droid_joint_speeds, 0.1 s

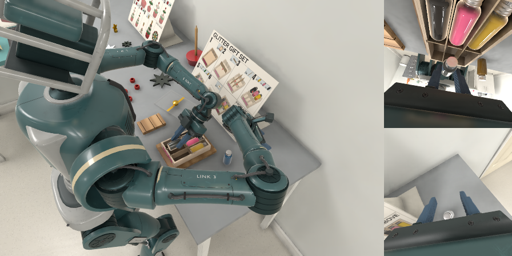R joints 90 37 -108 104 -137 75 -80, 562 -188 119, 61 -22 -76, -34 -94 0, 56. L joints 75 12 -97 84 -61 93 -108, 296 -6 82, -71 0 -71, 0 -100 -1, 29. Torso joints 399. Base. Camera 55 -528 868, 32 54 -78, 86 -51 0

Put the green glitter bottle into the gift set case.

[0.00, 0.00, 0.00, 0.00, 0.00, 0.00, 0.00, 0.49, -0.04, 0.02, -0.02, -0.01, -0.04, -0.02, -0.04, 0.78, 0.000, 0.000, 0.000, 0.00]
